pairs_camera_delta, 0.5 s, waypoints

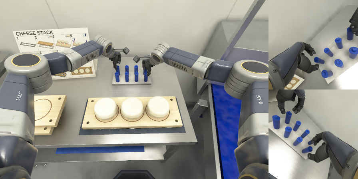R 75 -110 773, 0 62 78, -22 -76 61, 40, tips 15 20 124, 24 74 125, 6 74 125, -10 40 66, -22 39 59. L -108 -155 808, 1 62 78, -16 77 -61, 40, tips 15 -19 124, 23 -74 125, 6 -74 125, -10 -40 67, -22 -39 60. Base. Head 0 52. Camera 638, 0 -62 -79

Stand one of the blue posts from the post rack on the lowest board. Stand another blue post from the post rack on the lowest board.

R: position x=-1 y=+15 z=+21 rotation rx=-0.1 ry=+0.1 rz=+0.0 grip=+1 thumb thumb_x=+0 thumb_y=+0 thumb_z=+0 index index_x=+0 index_y=-1 index_z=+0 middle middle_x=+0 middle_y=-1 middle_z=+0 ring ring_x=+0 ring_y=+0 ring_z=+0 little little_x=+0 little_y=+0 little_z=+0 | L: position x=+0 y=+17 z=+20 rotation rx=+0.1 ry=-0.4 rz=+0.3 grip=-1 thumb thumb_x=+0 thumb_y=+0 thumb_z=+0 index index_x=+0 index_y=+0 index_z=+0 middle middle_x=+0 middle_y=+0 middle_z=+0 ring ring_x=+0 ring_y=+0 ring_z=+0 little little_x=+0 little_y=+0 little_z=+0 | base forward=+0 left=+0 turn_left=+0.0 | head pan=+0.2 tilt=+0.0
